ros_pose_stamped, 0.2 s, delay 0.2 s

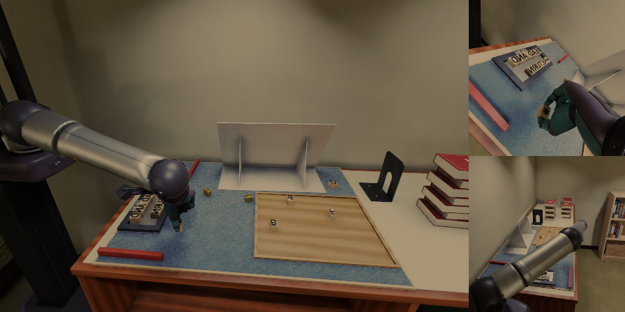R 614 -188 86, 1 -1 -100, -26 96 -1, 14, tips 15 26 124, 15 66 125, 7 44 64, -10 41 57, -21 40 52. Base. Camera 825 -684 544, -9 89 -44, 100 10 -1
pose: {position: {x: 0.6142, y: -0.1884, z: 0.0864}, orientation: {x: -0.132, y: 0.991, z: -0.004, w: 0.005}}
gripper: {position: 0.0139}
thumb: {thumb_x: 0.0151, thumb_y: 0.0261, thumb_z: 0.1240}
index: {index_x: 0.0148, index_y: 0.0660, index_z: 0.1252}
middle: {middle_x: 0.0069, middle_y: 0.0439, middle_z: 0.0637}
ring: {ring_x: -0.0095, ring_y: 0.0410, ring_z: 0.0573}
little: {little_x: -0.0211, little_y: 0.0400, little_z: 0.0518}
base: {forward: 0.0000, left: 0.0000, turn_left: 0.000}

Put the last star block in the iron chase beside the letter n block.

pose: {position: {x: 0.5420, y: -0.1449, z: 0.0861}, orientation: {x: -0.533, y: 0.846, z: -0.001, w: 0.000}}
gripper: {position: 0.0004}
thumb: {thumb_x: 0.0171, thumb_y: 0.0381, thumb_z: 0.1211}
index: {index_x: 0.0170, index_y: 0.0544, index_z: 0.1222}
middle: {middle_x: 0.0069, middle_y: 0.0447, middle_z: 0.0624}
ring: {ring_x: -0.0104, ring_y: 0.0416, ring_z: 0.0566}
little: {little_x: -0.0210, little_y: 0.0408, little_z: 0.0512}
base: {forward: 0.0000, left: -0.0001, turn_left: 0.000}
